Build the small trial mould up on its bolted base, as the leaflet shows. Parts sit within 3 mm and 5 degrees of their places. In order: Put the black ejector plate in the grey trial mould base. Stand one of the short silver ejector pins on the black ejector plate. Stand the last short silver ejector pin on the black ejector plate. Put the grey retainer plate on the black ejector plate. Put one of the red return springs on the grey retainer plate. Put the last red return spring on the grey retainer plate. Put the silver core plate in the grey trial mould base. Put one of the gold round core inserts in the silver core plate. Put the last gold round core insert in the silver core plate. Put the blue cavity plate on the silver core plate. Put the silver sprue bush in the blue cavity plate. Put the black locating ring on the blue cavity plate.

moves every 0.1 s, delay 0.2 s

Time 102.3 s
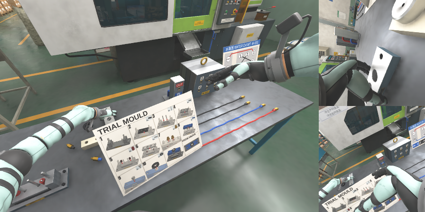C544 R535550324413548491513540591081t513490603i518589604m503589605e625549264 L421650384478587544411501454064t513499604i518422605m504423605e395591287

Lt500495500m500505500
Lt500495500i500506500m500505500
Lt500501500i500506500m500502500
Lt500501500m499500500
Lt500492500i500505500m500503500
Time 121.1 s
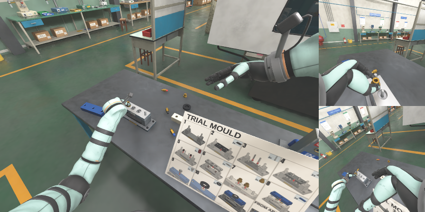C544 R535550324413548491513540591081t513490603i518589604m503589605e624549264 L458620383541571557581500442004t513473604i514449605m505463554e433617280

hold
L499499499
L499499499
hold
hold
hold
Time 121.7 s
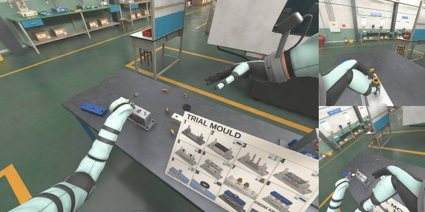C544 R535550324413548491513540591081t513490603i518589604m503589605e625549264 L460621384541571558582500442005t513473604i514449605m505462553e435617280

hold
Lt503486496
hold
L498499499
hold
hold
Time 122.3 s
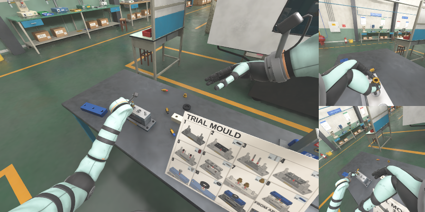C544 R535550324413548491513540591081t513490603i518589604m503589605e625549264 L460622384541571558582500442005t514473604i514449605m505462553e434617280

hold
L500498499501500499500
L500499499
L500502499501500499500
L499506499
L499508499
